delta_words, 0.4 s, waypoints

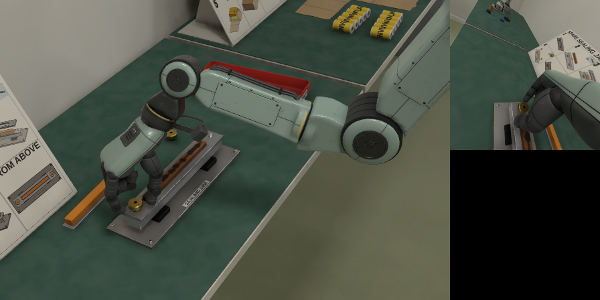R -199 815 909, 0 100 0, -91 0 -41, 23, tips 20 27 149, 20 86 150, 8 52 87, -13 49 77. Camera 1737, -2 61 79, 100 4 0

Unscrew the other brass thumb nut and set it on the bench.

R right 0 cw 8 open 1t500500500i500500500m499501502r500500502
